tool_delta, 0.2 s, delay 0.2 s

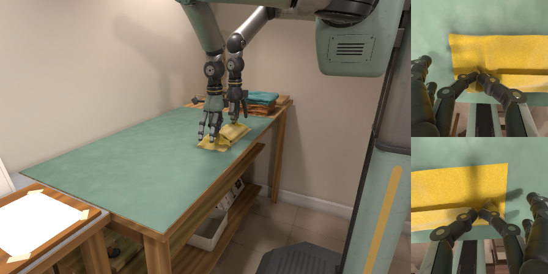R 127 333 1072, 2 100 -2, 48 0 88, 0, tips 0 -12 147, 23 77 145, 0 5 149, -23 78 145. L 35 332 910, 2 100 -1, 49 0 87, 0, tips 0 6 145, 23 -78 145, 0 -8 149, -23 -77 145. Base. Camera 1207, 0 36 93, 100 1 0

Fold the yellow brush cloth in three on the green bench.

R510503503500498501500t500514494i500500500m500481490r500500500 L509498503500497500500t500491496i500500500m500520490r500500500 B500500500
